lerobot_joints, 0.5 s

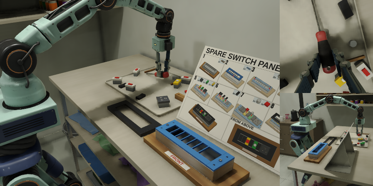R joints -3 60 7 55 -2 64 -80, 688 90 67, 0 7 -100, 100 -5 0, 32. Torso joints 379. Base. Camera -73 -866 545, 49 76 -44, 82 -56 -6
{"j1.pos": -3.1, "j2.pos": 60.3, "j3.pos": 6.7, "j4.pos": 54.9, "j5.pos": -2.1, "j6.pos": 64.3, "j7.pos": -79.6, "grip.pos": 23, "t1.pos": 379.1, "forward.pos": 0.0, "left.pos": 0.0, "turn_left.pos": 0.0}

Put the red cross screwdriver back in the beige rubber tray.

{"j1.pos": -5.2, "j2.pos": 62.9, "j3.pos": 4.5, "j4.pos": 54.6, "j5.pos": -4.4, "j6.pos": 62.5, "j7.pos": -77.5, "grip.pos": 21, "t1.pos": 379.2, "forward.pos": 0.1, "left.pos": 0.1, "turn_left.pos": 0.0}
